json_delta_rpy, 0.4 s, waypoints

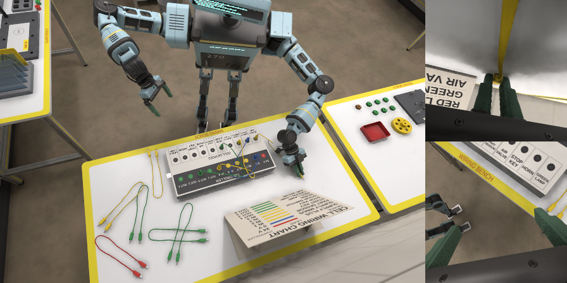R 473 -271 213, 15 45 -88, 95 -31 0, 110. L 682 421 16, 65 48 -58, -59 81 0, 12. Base. Camera 1090 -67 1056, -47 3 -88, -6 100 7

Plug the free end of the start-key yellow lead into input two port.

{"left": {"position": {"x": -1.9, "y": -0.8, "z": 15.0}, "grip": 0.00}, "base": {"forward": 0.2, "left": 0.1, "turn_left": 0.0}}
